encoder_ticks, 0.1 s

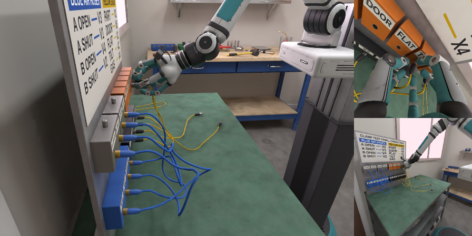R joints -28 44 99 52 -32 60, 767 253 278, 87 -1 -49, -4 -100 -5, 38, tips 0 -27 147, 26 -8 146, 16 22 147, -16 22 147, -25 -8 146. Torso joints 850. Base. Camera 638 1001 520, 1 -90 -45, -100 -1 1
1734,2552,3172,2640,1688,2734,38,0,-27,147,26,-8,146,16,22,147,-16,22,147,-25,-8,146,850,0,0,2048

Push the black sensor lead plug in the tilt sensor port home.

1735,2557,3168,2638,1688,2736,38,0,-26,147,26,-8,146,15,22,147,-16,22,147,-26,-8,146,849,0,0,2048
